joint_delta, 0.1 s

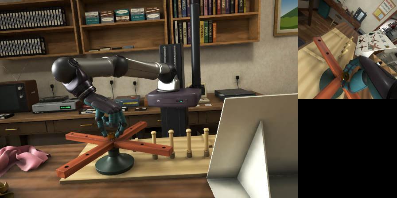R joints 25 79 73 28 -33 99 -100, 680 -28 125, 0 0 -100, -27 96 0, 24, tips 16 26 124, 24 65 125, 6 65 125, -10 40 66, -21 39 59. Torso joints 725. Base. Camera 1226 305 348, -92 -34 -19, -33 94 -7

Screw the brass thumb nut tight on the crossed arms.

R503499500505501495505484t501514496i499494498m500496498r500500498l501500497
